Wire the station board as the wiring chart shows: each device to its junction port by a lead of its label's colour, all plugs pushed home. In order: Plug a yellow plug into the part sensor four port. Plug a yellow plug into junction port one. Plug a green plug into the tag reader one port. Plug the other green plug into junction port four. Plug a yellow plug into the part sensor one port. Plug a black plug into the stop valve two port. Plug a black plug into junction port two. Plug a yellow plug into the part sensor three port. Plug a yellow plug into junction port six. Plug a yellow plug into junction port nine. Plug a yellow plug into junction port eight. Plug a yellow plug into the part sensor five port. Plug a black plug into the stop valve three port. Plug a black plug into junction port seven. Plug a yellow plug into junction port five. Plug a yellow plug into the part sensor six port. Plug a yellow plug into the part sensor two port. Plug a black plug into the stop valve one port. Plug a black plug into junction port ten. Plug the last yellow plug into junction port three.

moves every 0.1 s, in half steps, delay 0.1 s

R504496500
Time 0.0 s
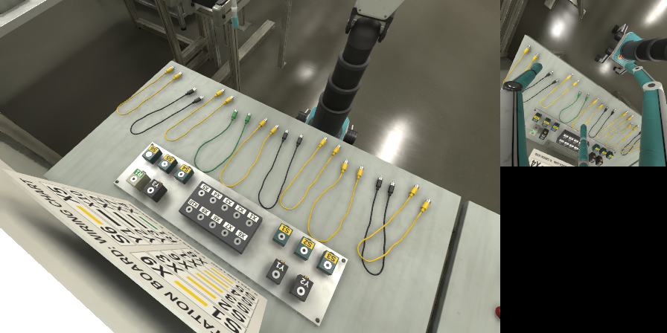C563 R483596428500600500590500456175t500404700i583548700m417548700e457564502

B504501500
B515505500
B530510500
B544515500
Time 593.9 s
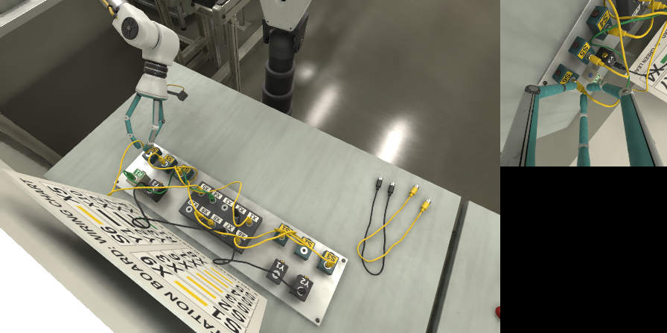C563 R415652346472566430472425440019t500478700i511507700m489507700e381566457

R502492502521500490500
R502490502525500488500
R502490500525500488500
R502490498523498490500
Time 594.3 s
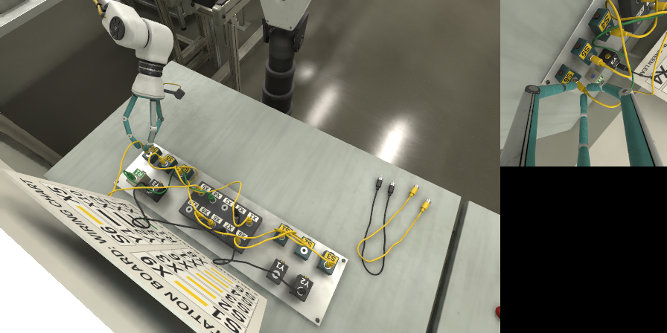C563 R415651347476574437469433433019t500478700i511507700m489507700e381562455

R504492498517498494500
hold
hold
R502498502
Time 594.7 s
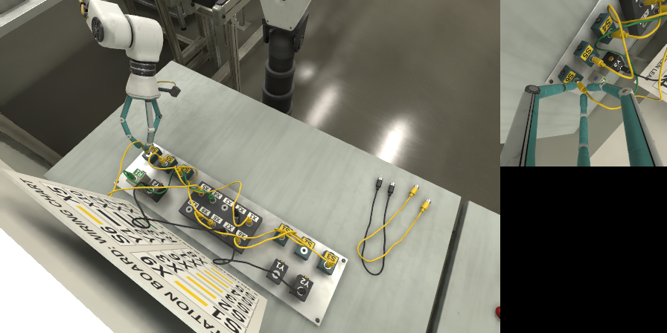C563 R415651347480581446466442426019t500478700i511507700m489507700e381559453

hold
hold
Ri496498500m504498500
hold
Rm503498500
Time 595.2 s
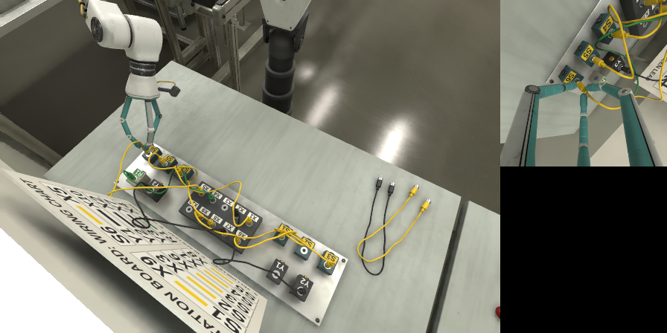C563 R415651347480582446466442426017t500478700i510506700m490506700e381559453

Ri497498499m503498500
Ri496497498m504497499
Ri494496497m506497498
Ri494496497m507497498
Ri493497497m507498497
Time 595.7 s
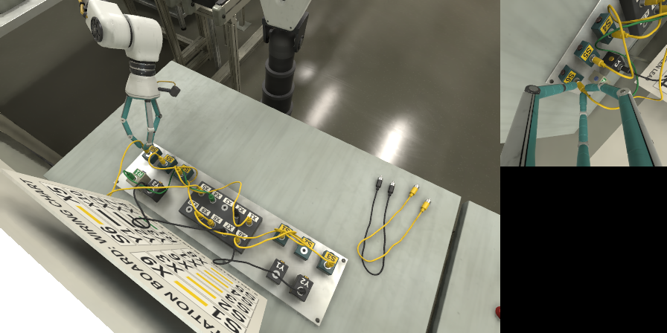C563 R415651347480582446466442426014t500478700i509504700m491504700e381559453

Ri492498498m508499497
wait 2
R504500502
R502504502
R502506502
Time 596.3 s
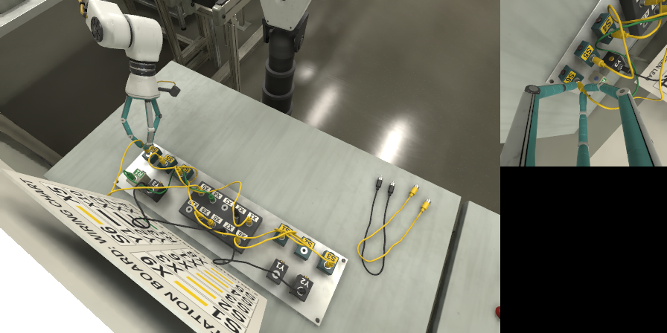C563 R415651347480582446466442426013t500478700i508503700m492503699e381559453

R502508502
R502508500
R502508500
Ri499500500m500499501
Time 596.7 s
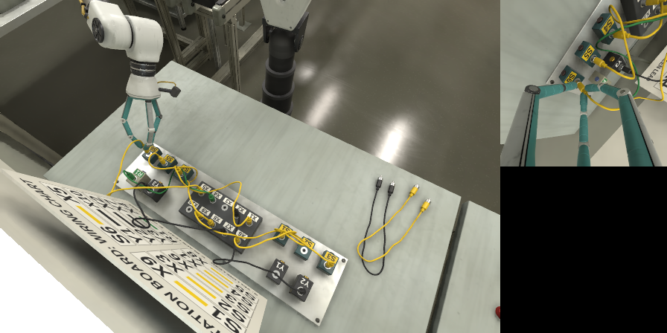C563 R415652347480581445467442426014t500478700i508505700m492505699e381560453

hold
Rm501497501
Rm503495499
Ri499499500m505493498
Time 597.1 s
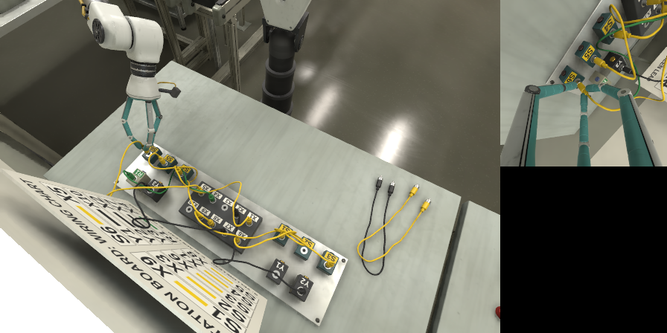C563 R415652347480581445467442426016t500478700i508506700m491506701e381560453

Rm506492497
Rm507491496
R504504500m507490496
hold
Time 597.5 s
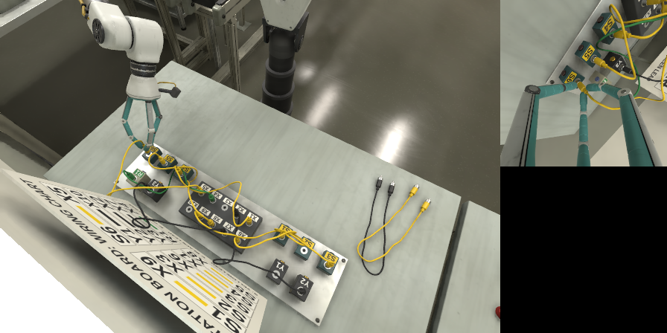C563 R415652347479581445467442426015t500478700i510506701m493504699e381560453

Ri498500499m504493497
R506504503m503495499
Rm502497500
hold
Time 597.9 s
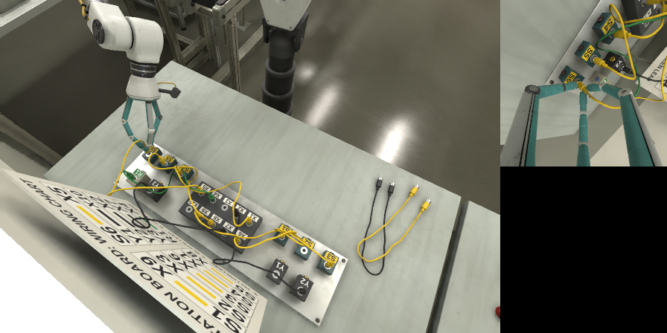C563 R415652347479581445467442426014t500478700i510507700m494503698e381560453

hold
Ri495494499m501499501
Ri493491498m502499501
Ri494490498m503498502
Ri493488497m504497501
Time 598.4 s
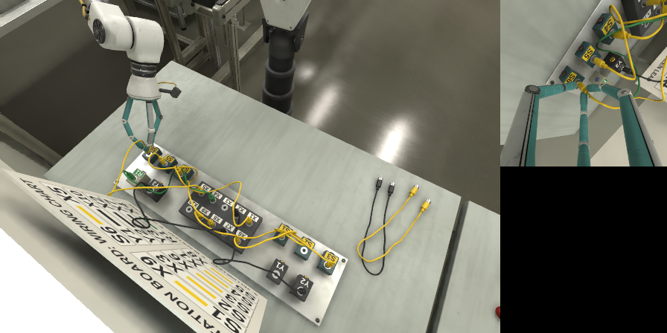C563 R415652347479581445467442426015t500478700i509507701m493504700e381560453

Ri492487496m507495499
Ri491487495m508494496
hold
hold
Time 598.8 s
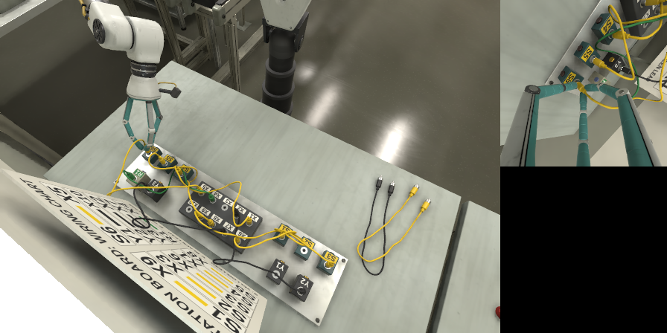C563 R415652346480581445467442426012t500478700i508503700m493503701e381560453

hold
Rt500508500i497501500m503501498
Ri495502499m502503498
Ri494502499m503504498
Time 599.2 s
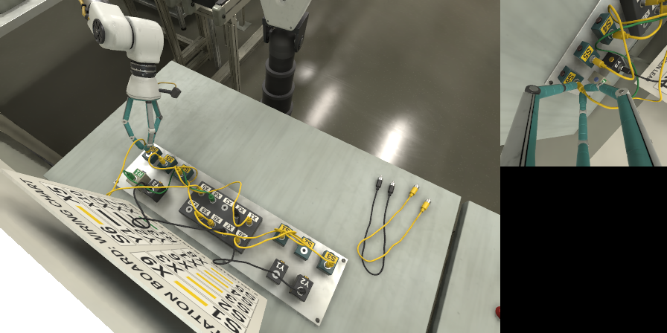C563 R415652346480581445467442426011t500480700i507503700m492503701e381560453

Rt500505500i493497498m505501497
Rt500505499i492492496m508496496
Rt500506499i492487496m510491496
hold
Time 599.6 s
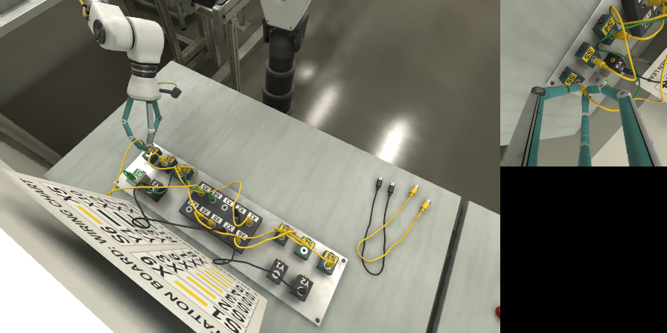C563 R416652347480581446467442426010t500487700i506508700m493508699e381560453

hold
R502502502t500501499i499494499m500494501
Rt500502498i499492499m500491501
Rt500504497i498489497m501488500
Rt500506497i497487496m503486498
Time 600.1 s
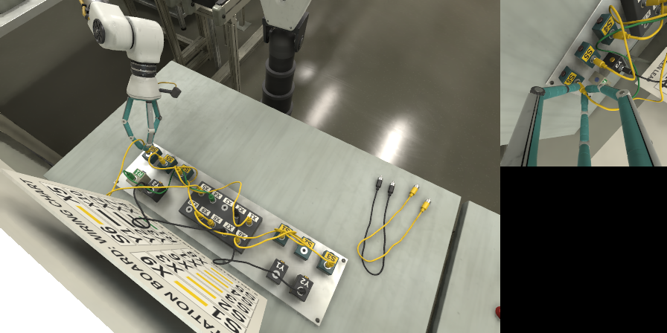C563 R415652347480581445467442426009t500485700i507506700m493506701e381560453

Rt500508497i495486495m504486496
Rt500510498i494488495
hold
R504508502
R502510500t500503500i497502500m503500498
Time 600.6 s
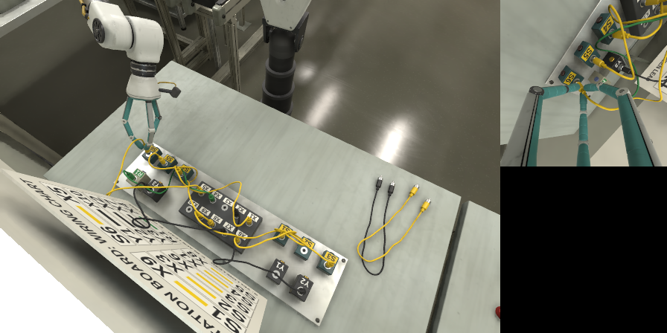C563 R415652347479581445467442426008t500485700i508502699m493504701e381560453

Rt500505500i495503501m504499497
R502510498t500507500i493503501m505498497
R502508498i492498500m506493496
R502508498i492492498m509487496
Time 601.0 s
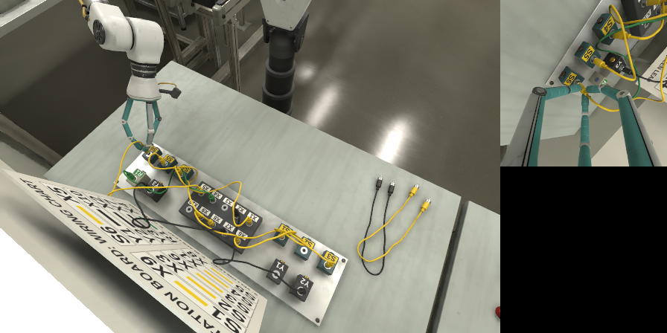C563 R415652346480581445467442426010t500489700i506509701m492509700e381560452

Rt500500499i493486495m507484495
hold
hold
hold
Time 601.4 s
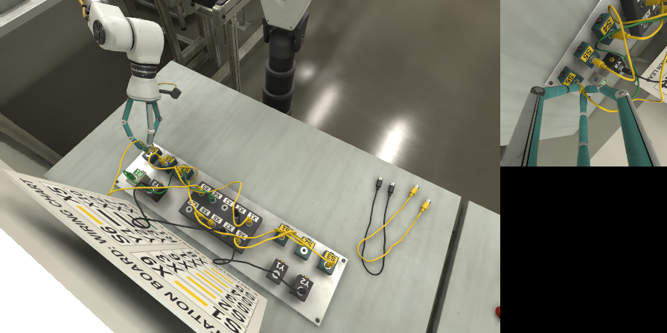C563 R415652346480581445467442426008t500485700i505505700m491504699e382560452

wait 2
R502512500
R502514500
R502516502t500502499i500498499m504499500
R502516502t500503499i501496498m507498500
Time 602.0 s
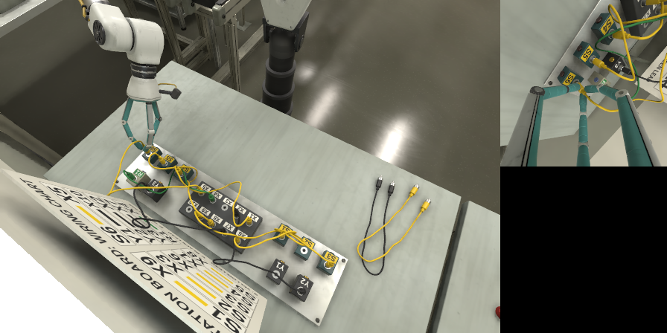C563 R415652346479581445467442426009t500485700i505505700m491504699e382560452

Rt500505499i500494498m507498501
Ri498490497m506494500
Rt500504500i494488496m506489498
Ri493486496m505485496
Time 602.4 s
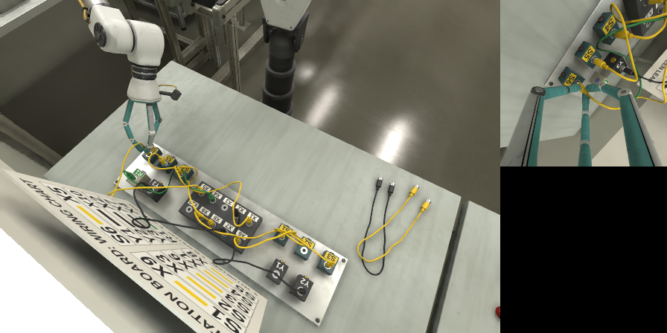C563 R415653346479581445467442426010t500487699i509506700m494508702e382561452

hold
hold
Rt500501499i496499499m501497498
R504508500t500502498i493498499m500495497
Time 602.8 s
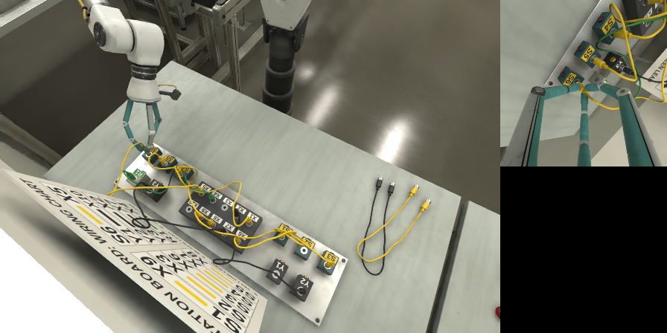C563 R415653346479581445467442426009t500486700i509504700m494506701e382561452

R502504500t500503498i491497498m499493497
R502498498i491494498m502489497
R502494498t500503499i491491497m505486496
R502494498t500504500i492490497m507486496
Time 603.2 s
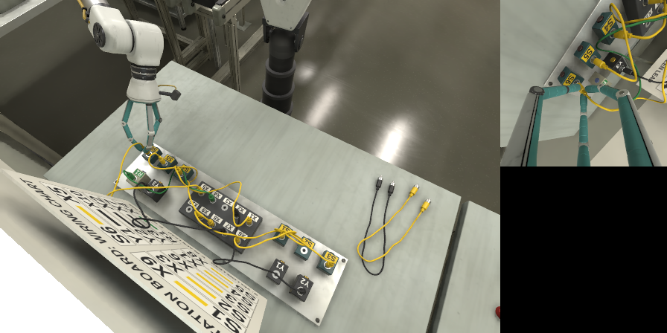C563 R415653346480581446467442426009t500486699i506505700m490505700e382561452

R502494500
hold
Rt500505499i500501498m508504500
Rt500508498i500503498m511506499
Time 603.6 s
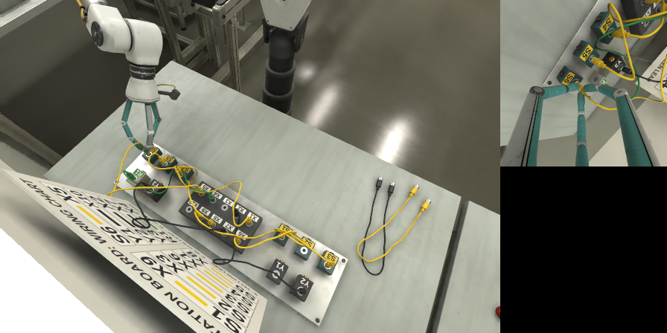C563 R415652345480582446466442426009t500484700i506502701m490500700e382560452

Rt500510497i501504498m513505499
Rt500510497i497501498m514502497
Ri493497497m513497495
Rt500505498i489494497m510493495
